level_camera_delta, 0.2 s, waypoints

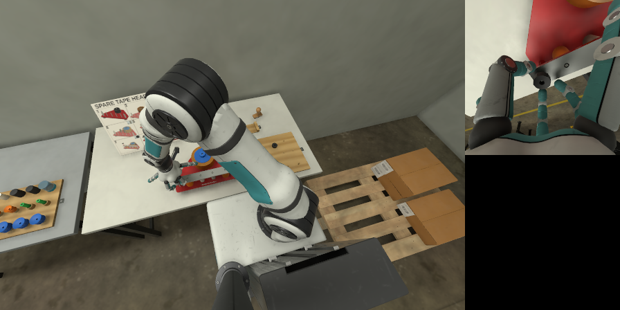R -266 791 305, 0 100 1, 40 0 -92, 47, tips 0 -32 146, 113 -36 129, 18 26 147, -19 26 146, -113 -37 129. Base. Head -15 61. Camera 1776, 0 87 49, 100 0 0

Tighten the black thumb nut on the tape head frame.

R500499500500458501499t500500500i500499500m500501499r500500500l499500499 B500500500
